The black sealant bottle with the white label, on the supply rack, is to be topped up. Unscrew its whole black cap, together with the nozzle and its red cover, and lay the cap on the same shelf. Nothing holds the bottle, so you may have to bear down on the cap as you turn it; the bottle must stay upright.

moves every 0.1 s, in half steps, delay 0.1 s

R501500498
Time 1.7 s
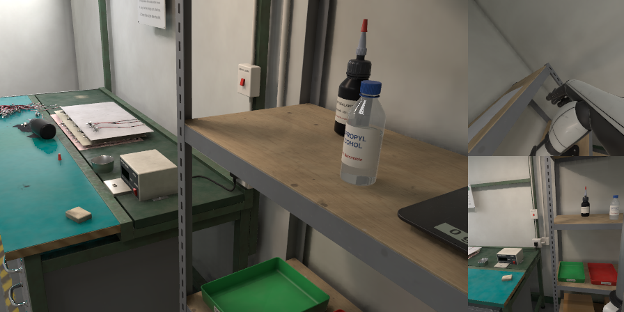C521 R539465352573532561564498423136t521485675i530648677m506649678r482650673l460647646e392491284

hold
Ri501500500m501500500r500485502l500497502
Ri503500500m502500500r501441491l502469509
Rm503500500r502417458l509424494
Ri502501500r503434425l510416453
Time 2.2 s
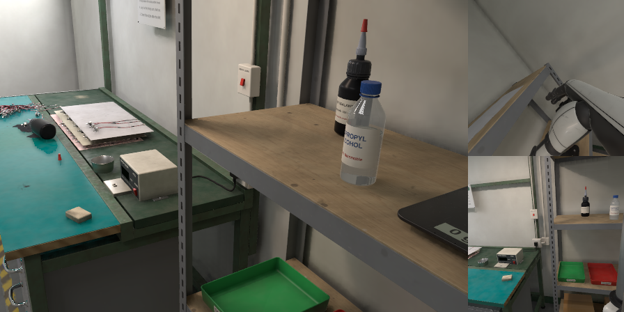C521 R540465352573532561564498423136t521485675i533648677m508649678r483585658l464604654e392491284

Rr502472437l506450436
Rr501496470l501488454
Rl500502481
Ri501499500r500500497l501501493
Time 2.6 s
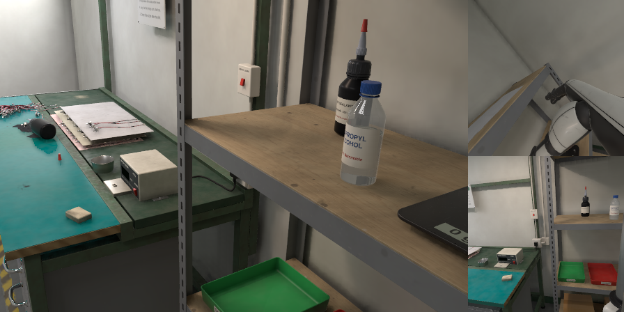C521 R540465352573532561564498423136t521484675i533648677m509649678r485557596l469554589e392491284

R503508513498498499500t500502501i500498501m500499500l501501496
R509520533495492493500t500507502i500498501m500497501r500501496l501501497
R515532554492488491500t500505501i500499499m500495500r501500500l500501499
R519540568490486490500t500502501i501500500m500500499r500500501
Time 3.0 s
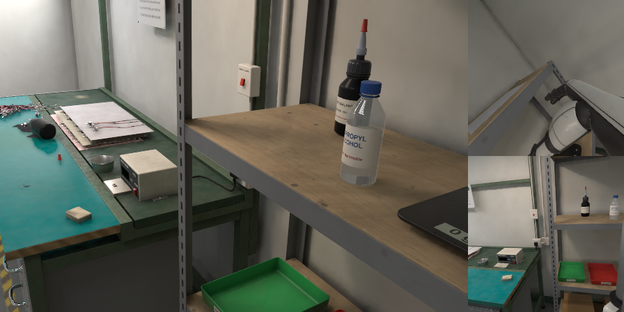C521 R541469359571532563568493427133t521489677i533642679m509646678r486557593l470556584e395490283

R521544578489486488500t500507502i501500500m500498500r500500499l500500499
R522546583489486491500t500501500i500504498m500497500r500500501l501500500
R522546586488484493500t500501499i500497498m500495500r500500501
R522546583488484493500t500500499i500496499m500495500r500500501
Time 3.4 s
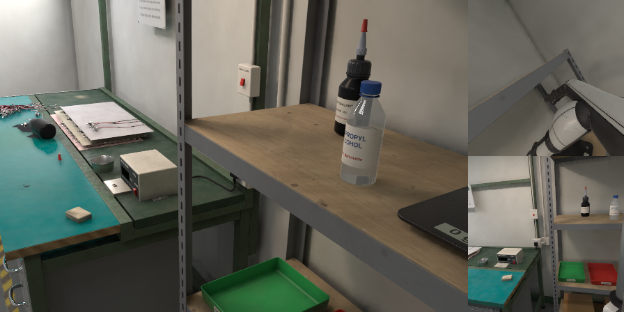C521 R546480380565533568575480437126t522493677i533638679m509642678r486557594l470556584e404485284

R523544582488486495500t500503499i500494498m500495500
R524542584487486497500t500505500i500498499m500494500
R524540584487486500500t500505500i500497500m500495500
R524542584487486500500t500506500i500495500m500495500
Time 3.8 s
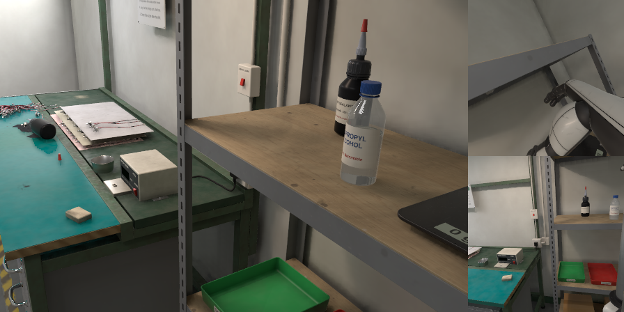C521 R551491400558540571581473448114t522498677i533633678m509635678r486557594l470556584e415479292

R524540584489486501500t500505500m500495500
R525540583487488503500t500505500i500495500m500495500
R526538584486488504500t500505500i500495500m500491500
R525538586486486507500t500505500i500494500m500495500
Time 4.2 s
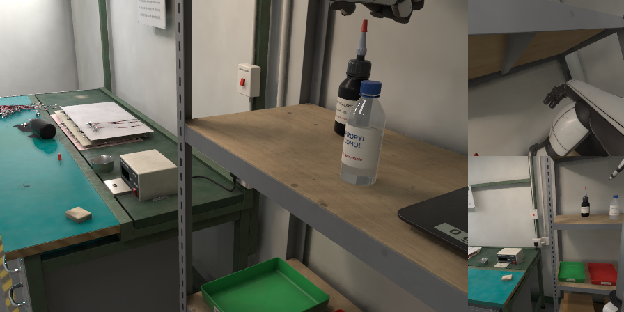C521 R555499417551548571586470458102t522504677i533627678m509628678r486557594l470556584e427475304

R524536584487486510500t500509500i500495500m500495500
R525534583485486511500t500505500i500495500m500495500
R526536584484484513500t500508500i500495500m500490500
R526536584484484516500t500504500i500495500m500495500
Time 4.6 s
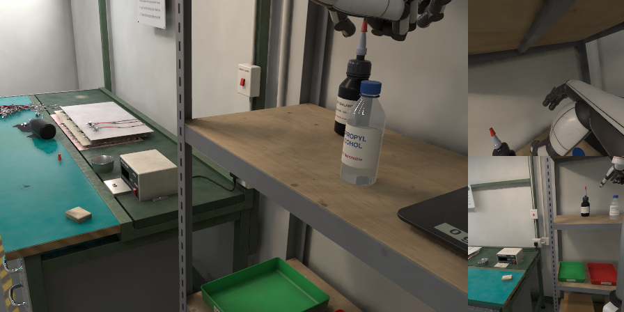C521 R560509437538561570592475471086t522513677i533620678m509620678r486557594l470556584e439474318

R527534580485484518500t500504500i500495500m500495500
R527530574485484521500t500501500i500499500m500499500
R525528564486484523500t500509500i500496500m500495499r500500498l500500498
R519522555489484522500t499500500i500499500m500499500r500501500l500499500
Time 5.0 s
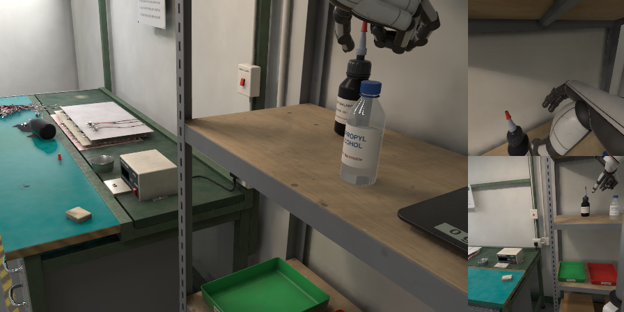C521 R565519455516575564599490486073t522520677i533615678m509614677r486557593l470556583e453478334

R514516540492486519500t500507500i500495500m500496500r500500499l500500499
R510510526494490516500t500498500i501500500m500501500r500500501l500500501
R504502514497492510500i500501500
Ri500502500
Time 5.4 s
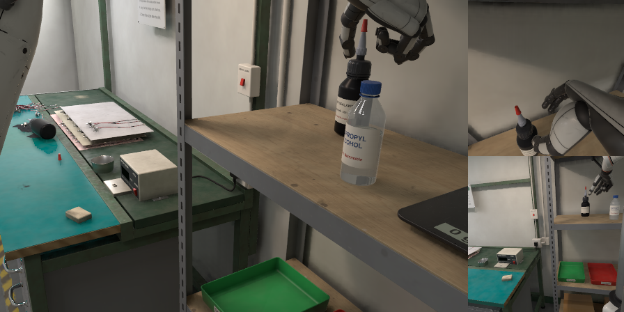C521 R566522461504579561600500494074t521519677i534614678m509614677r486557594l469555584e462483342

R498496499
hold
hold
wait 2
R497496495
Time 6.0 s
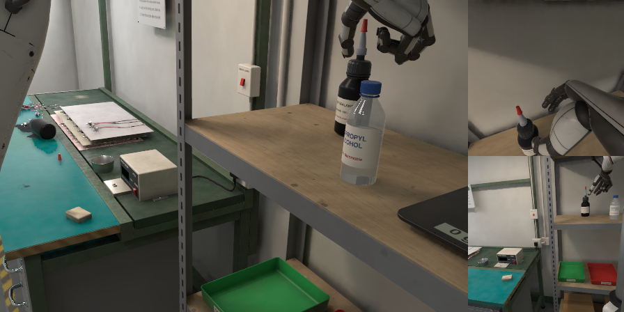C521 R566522461504579561600500494075t521518677i534614678m509614677r486557594l469556584e462483342

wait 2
R497498497
hold
R497498500t500501500
R496508517i500499500m500499500
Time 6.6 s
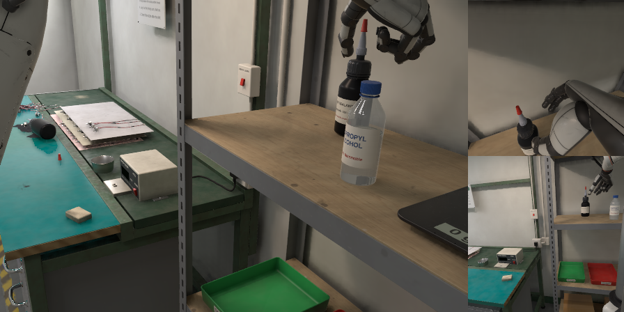C521 R566522461504579561600500494075t521518677i534614678m509614677r486557594l469556584e461483342

R496520536500498500500t500502500i500498500m500498500
R494528547500496500500t500504500m500499500
R494528547t500502500i500498500m500499500
R494524542503498500500t500503500m500499500
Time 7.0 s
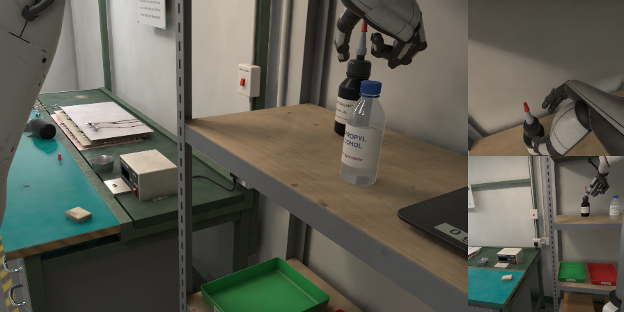C521 R565527470502579561600500496070t521522677i534612678m508613677r486557594l469556584e465487348

R496518530503498500500t500507499i500496500m500496500r500501497l501500498
R499506514501498498500t500501500i500499500m501500500r499500500l501500500
R497500503t500498500m501500500r500500501
hold
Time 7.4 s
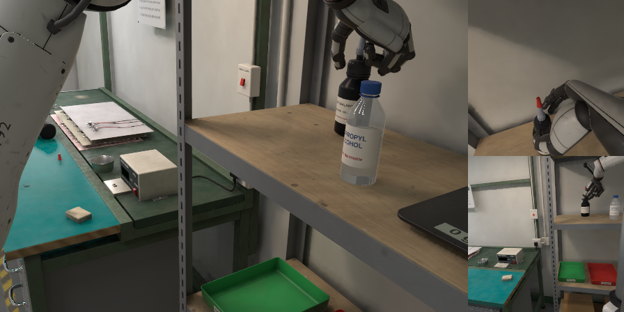C521 R565530475502579561600500497065t522525676i534610678m509611677r486557593l470555584e466488351

Rt500502500i500497500m500498500
Rt500509500i500491500m500492500
Rt500512500i500488500m500489500
Rt500511500i500488500m500489500
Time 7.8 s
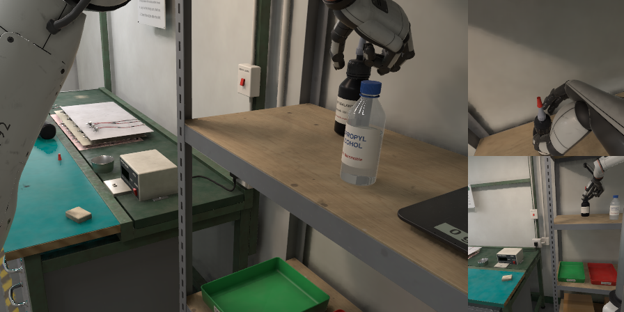C521 R565530475502579561600500497055t522529677i534604678m509606678r486557594l470555584e466488351

Rt500510500i500488500m500489500
Rt500497500i500489500m500489500
Rt500503499i500498499m499500500
Rt501517496i499496498m499498498r500500497l500500498
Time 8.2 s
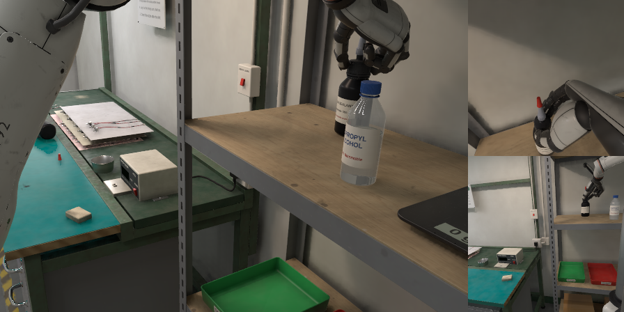C521 R565530475502579561600500497041t521531677i534592679m509594678r486557594l470555584e466488351

Rt502529493i498493497m499495497r500500496l501500496
Rt502528492i498487496m500490496r500500496
Rt502527493i498484496m500487496r500500496l501501496
R497496495r500500496l501501496
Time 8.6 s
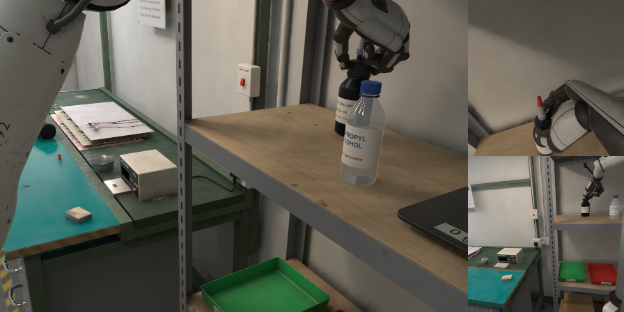C521 R565530475502579561600500497037t522537676i534595678m509596677r486557589l470556581e466488351

R485482487500496500500r500500496
R467468478500490500500r499501496l500501497
R443464463501484498500i498486496r499501496l500501497
R423470452500478500500
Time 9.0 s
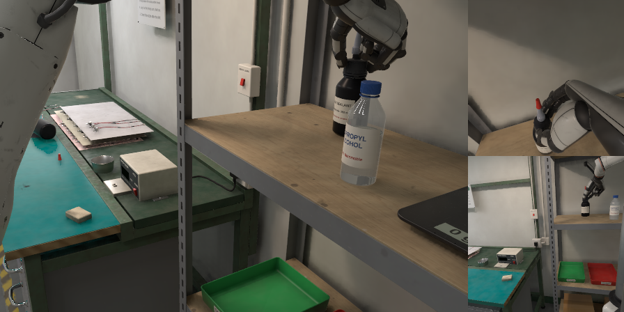C521 R558526471498579562600500504036t520537676i534594678m509595677r486558584l470557575e461484344

R416482448500476500500t505526493r500501497l500501497
R414490447500474500500
R413494449499474502500
R412494450499472502500i498485496r499502499l500501499
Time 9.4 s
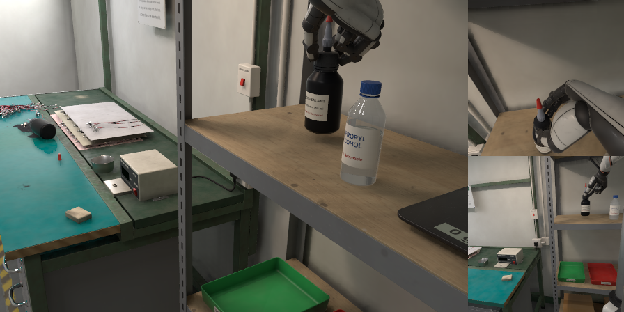C521 R541524461488579561598499520036t520537676i534594678m509595677r486558581l469558573e449477329

R409494453499472502500
R409496456499472502500
R408498460499470502500r500502499
R407498462500468503500
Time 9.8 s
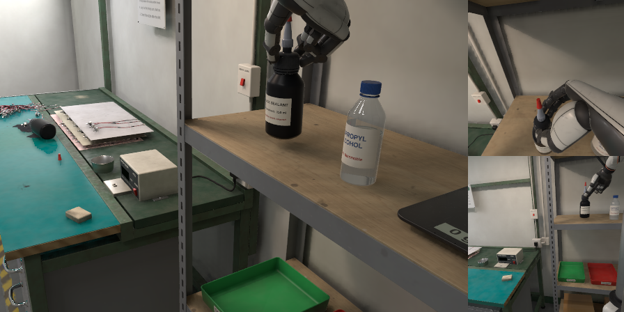C521 R520525451477579557592499539036t520537676i534594678m509594677r485560580l469559572e438474317

R404500465500468503500
R403502469499468502500
R403508476499466502500
R403514482500464503500
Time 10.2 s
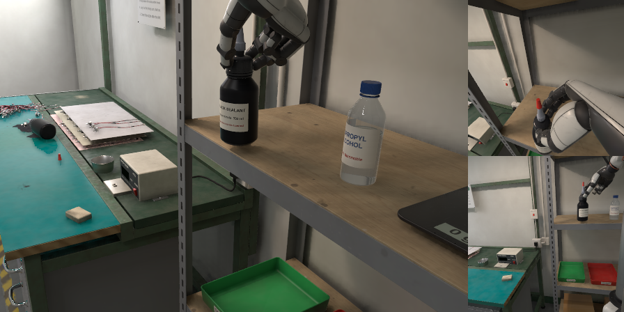C521 R496526443463579548579499562036t521537676i534594678m509594677r486561579l469559572e431474308

R407524490500462503500
R408532499499460502500t505527492
R411540507499462502500
R415548515500462503500
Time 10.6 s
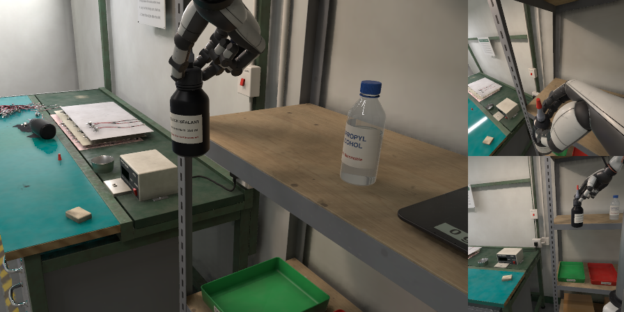C521 R475534442451580536559499581036t521537676i534594678m509594677r486561579l469559572e430475306

R421554526500462503500
R427560535500464503500
R431562542500468503500
R438564547500472503500
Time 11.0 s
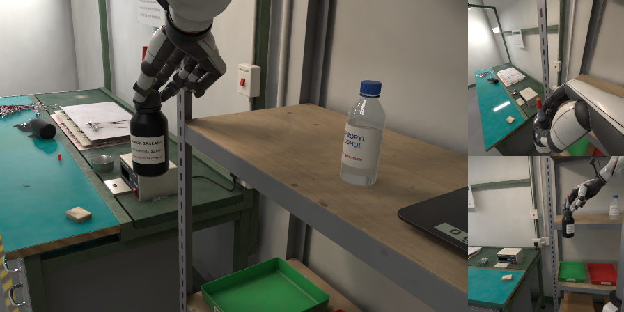C521 R459546447444580522537500593036t521537676i534594678m509594677r486561579l469559572e436474315

R443566554503474503500
R447566558503478503500
R450566563502480501500
R454562565502484501500
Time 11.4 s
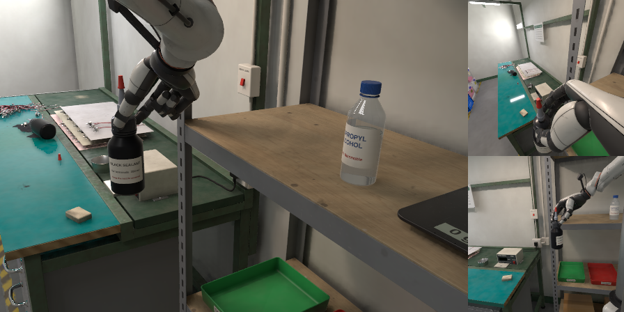C521 R447561459440579511519501598036t521537676i534594678m509594677r486561579l469559572e444477332

R455562570502488501500
R458558572503492503500
R459556575503496503500
R460552576
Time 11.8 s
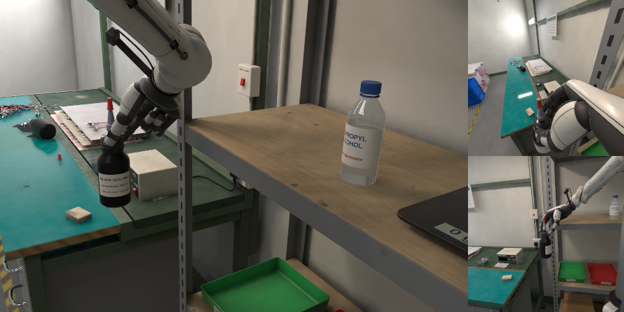C521 R437575474439579504508501600036t521537676i534594678m509594677r486561579l469559572e448483351

R459548581
R461546582503504500500
R461544582503508500500
R462544583504510501500t505526493i497484495m500490496
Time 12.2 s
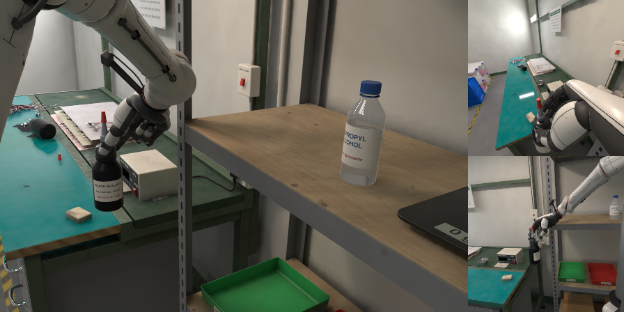C521 R428586492439579504509502600036t521537676i534594678m509594677r486561579l469559572e448493367

R464544582504512501500
R463546579503512500500
R468546570503512500500
R474544559504514501500
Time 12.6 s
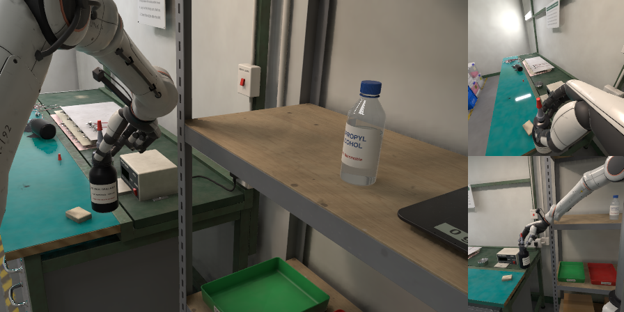C521 R420597510439579508515502599036t522537676i534594678m509594677r486561579l469559572e445505380

R480538546504512501500
R487528531503508500500
R493514515503506500500
hold
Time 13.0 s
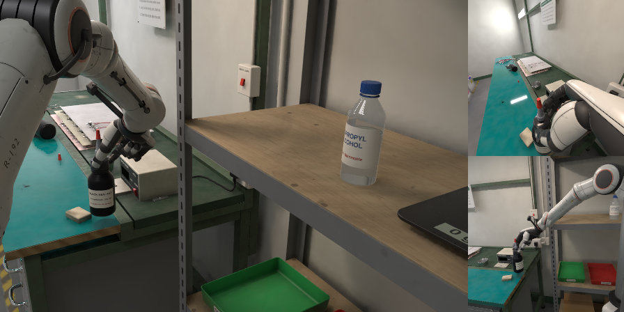C521 R416606519440579512521501598036t522537676i534594678m509594677r486561579l469559572e443511385

hold
hold
hold
R501496498
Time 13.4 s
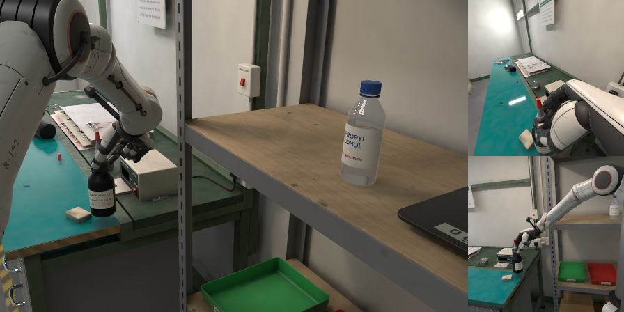C521 R416606519440579513522500598036t522537676i534594678m509594677r486561579l469559572e443511385

R503496500
hold
hold
R503496497
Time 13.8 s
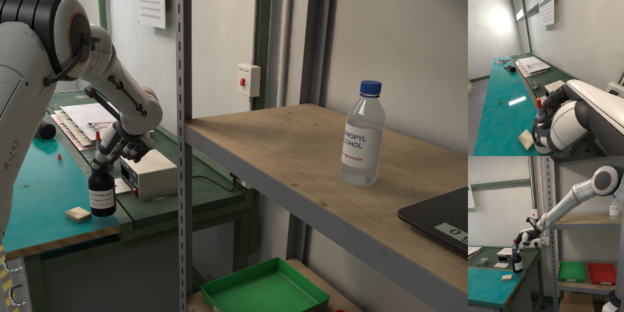C521 R416606519440579513522500598036t522537676i534594678m509594677r486561579l469559572e443511385

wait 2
R497506503
R491518508
R491524508
R495520506502500501500
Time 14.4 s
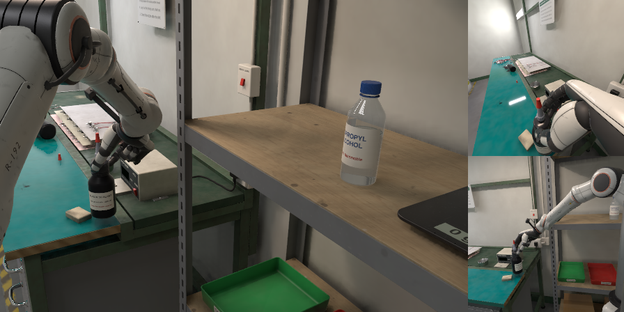C521 R414609521440579513522500598036t522537676i534594678m509594677r486561579l469559572e442514387

R499518502
R501516498
R501512498
R503510497t503526492m500491497
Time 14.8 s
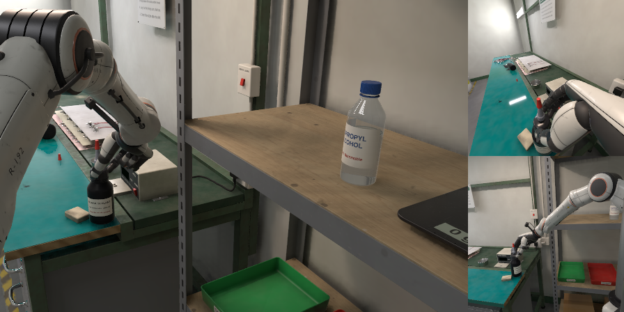C521 R414614522440579514522500598036t523537676i534594678m509594677r486561579l469559572e442517389

hold
hold
R501500496t501526493
R501496496t500519495i498487497m499493498
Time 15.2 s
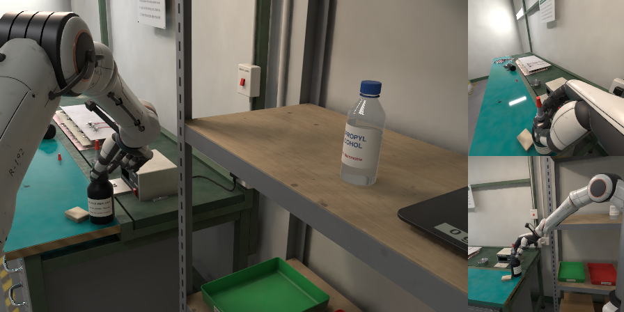C521 R414614522440579514522499598036t523537676i534595678m509594677r486561579l469559572e442517389

R501496496t500507499i499496499m500498499
Rt501500500i500501500m500501500
Rt501499500i500501500
Rt501499500i500502500m500502500
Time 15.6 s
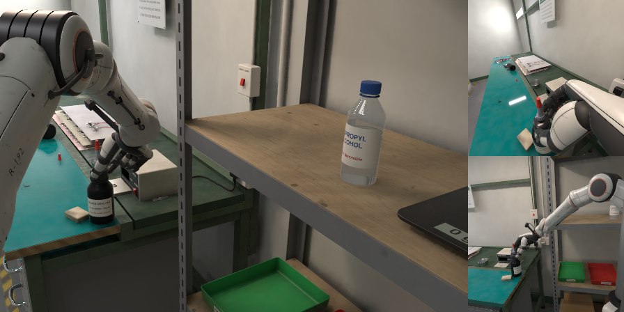C521 R414614522440579514522500598039t523536677i534597679m509595677r486561579l469559572e442516389

Rt500498500i500502500m500502500
Rt500495500i500506500m500506500r500499502l500499502
Rt499489500i500512499m500511500
Rt499490500i500511499m500511500r500497508l501497507
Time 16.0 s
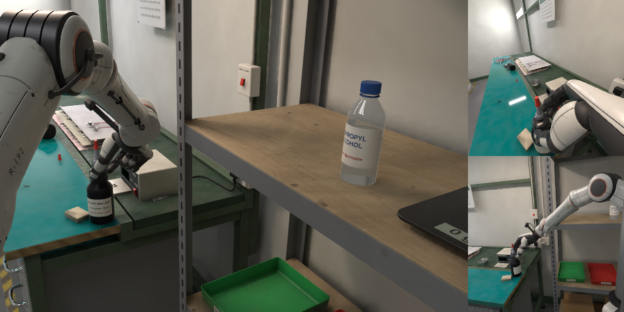C521 R414614522440579514522500598048t523532677i534602679m509600677r486561581l468559573e442516389

Rt499493500i500506500r500498505l501498504
Rt499497500r500496506l501498507
Rr500497505l501499506
R500494497500500497500t499503500i500497500m500498501r500500507l501499506
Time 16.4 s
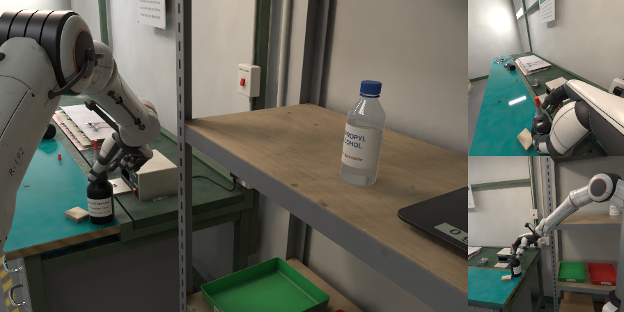C521 R414614522440579514522500598066t522523677i534610678m509609677r486556588l469556580e442516389

R497478497501496486500t500505500i500498500m500499501r500502504l501500502
R491462498506492474500t500510499i499496499m500497499r500502499l501501498
R488454495508490468500t500503500i500496500m500496500r500500501l500500501
R491462495506490471500t500505499i500496499m500496499r499500500l501500500
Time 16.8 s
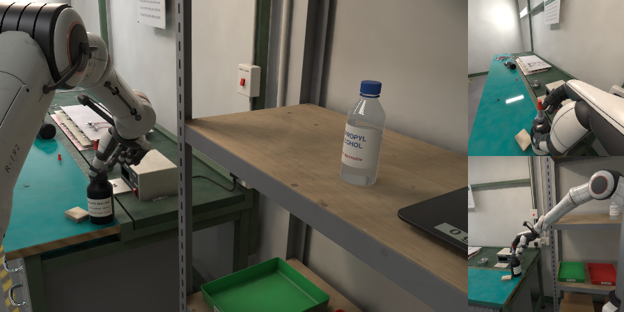C521 R413609522450586514518494598055t522530676i533607678m509607677r486558592l470556583e439511386

R495476496503494484500t500498500i500499500m500499500r500500502l500500502
Rt500503500i500498500m500499500r500501500l501500500
Rt500508499i500496500m500496499r500501496l500501497
R501498498500500500500t500500501i500499500m500499500r500499500l501500500
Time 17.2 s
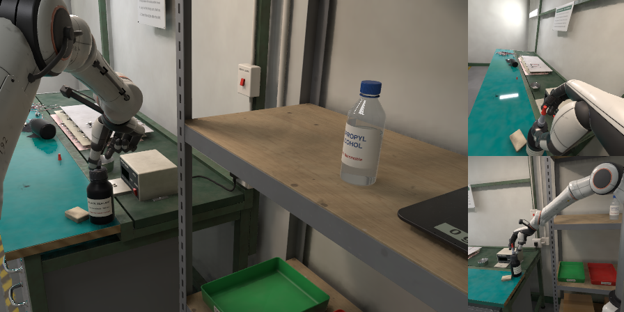C521 R413605522459590514513491599050t522532676i534603678m509604677r486558593l470556584e438510385

Rt500495501i500502501m500501501r500499502l500500501
Ri500502500
Ri500501500
hold
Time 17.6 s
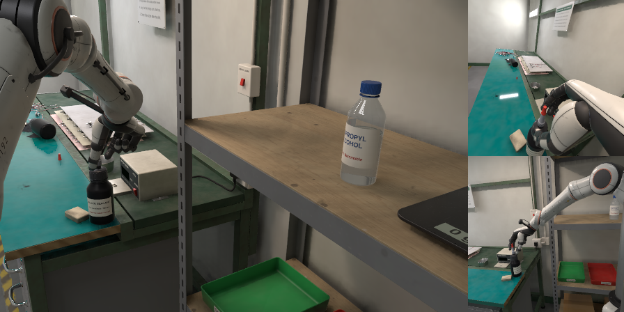C521 R413605522459590514513491599053t521529677i534604678m509604678r486557594l470556584e438510385

R503498497
hold
hold
R501498496
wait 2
R497500500t500501500m500499500
R493502502t500507499i500497500m500497499r500500499l501500499
R494502501t500503500i500498500m500497500r500501500l501500500
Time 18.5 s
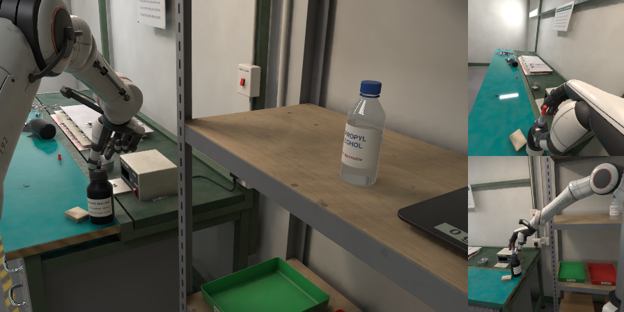C521 R412605522459590514513491599052t521530677i534604678m509603678r486557594l470556584e437510385

Rt500507500i500493500m500493500
Rt500510500i500489500m500489500l500500501
Rt500510500i500488500m500489500
Rt500506499i500497499m500497499r500500499l500500499
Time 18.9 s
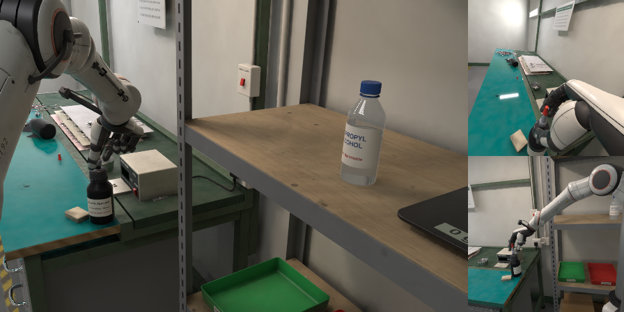C521 R412606522459590514513491599031t522541677i534594678m509593678r486558594l470556585e437511385

Rt501516496i499493498m499492497r500500496l500500496
Rt500501500i500498500m500498500r500499500l500499500
Rt500503499i500497500m500497500r500500499l501500500
Rt500506498i499496499m500497499r500501496l501501497
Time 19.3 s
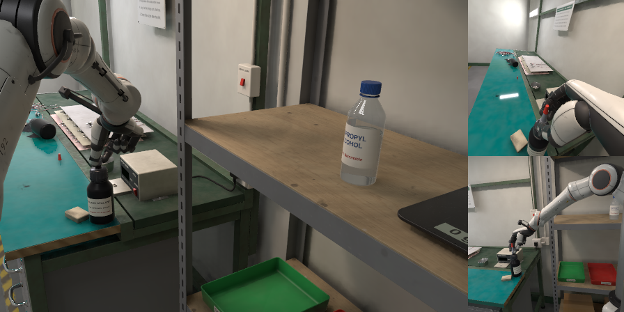C521 R412606522459590514513491599017t522549675i533588677m509587677r486557592l470555583e437511385

R500500497i499495499m500495499r500500496l501501496
R501508496t500505499m500497499r500500496l501501496
R501516496t500503500i500498500r500500496l501501497
R501516496t500502500i500499500m500499500r500501496l500501497
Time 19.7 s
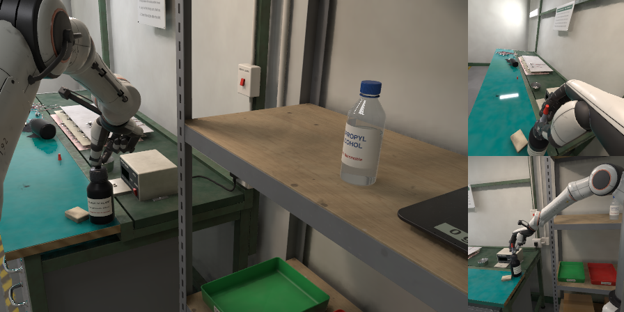C521 R412606522459590514513490599011t522552674i533584677m509584676r486557587l470557579e437511385

Rt500504499m500498500r499501496l500501497
R503510497t501513496i499494498m500495499l500501497
R503508497t501520493i498489497m499491497r499501497
R502514494l500501498
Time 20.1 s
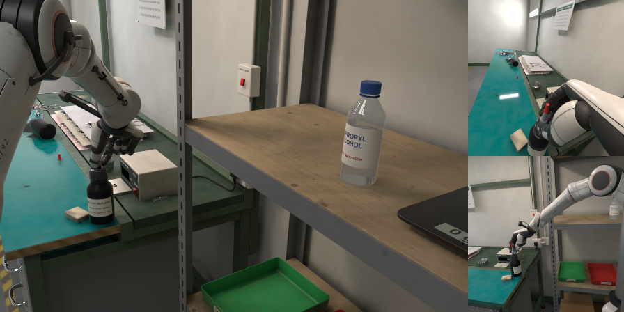C521 R412608522459590514513490599011t523552675i533585677m509584676r486558583l469558575e437511386

R501524493t501520493i498488496m500491496r500502498l500501498
R502532491t501520493r500502498
R502536491m500491496
R502536491r500502499
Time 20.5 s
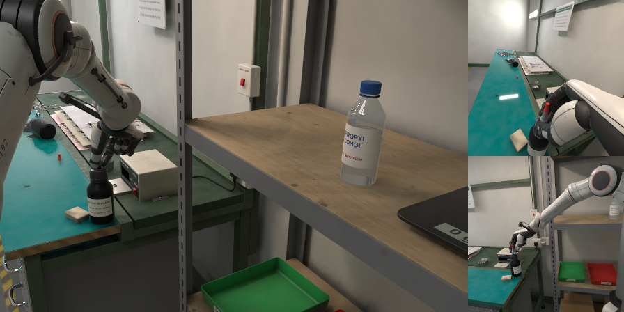C521 R412608522459590515513489599010t524553674i533585677m509583676r486560580l469559573e437511386

hold
R501536493
hold
R499536492497498497500
R498540490496492492500
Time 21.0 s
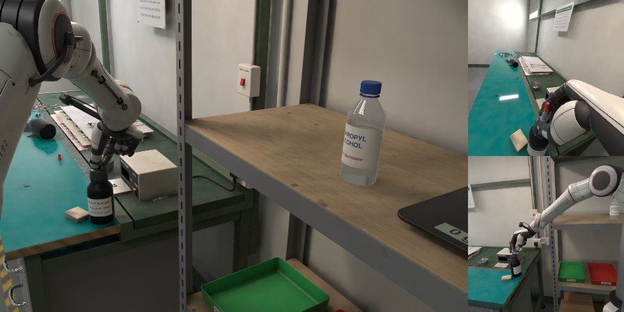C521 R412608522459590516513489599010t524553674i533585677m509583675r486561580l469559573e437512386

R495544491495486488500
R496544492495490491500
R498544490
R498544490
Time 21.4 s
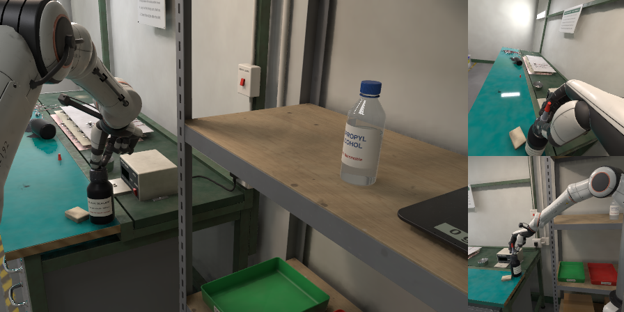C521 R412609522463592513506488599009t525554674i533586677m509583675r486561580l469559573e437512386

hold
R498544490494498498500
R498548490494492492500
R496552489495486488500
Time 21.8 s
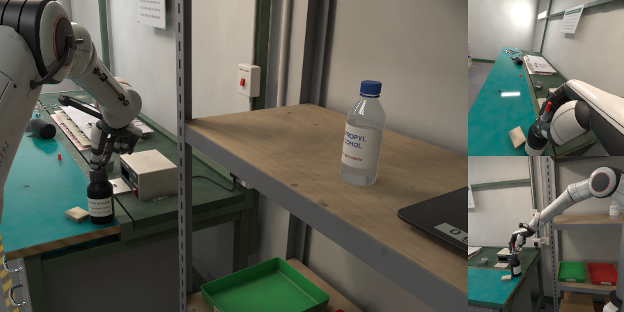C521 R412609522466593512502488599009t526554674i533586677m509583675r486561580l469559573e437513387

R496552489495488491500
hold
hold
R496554489491492492500
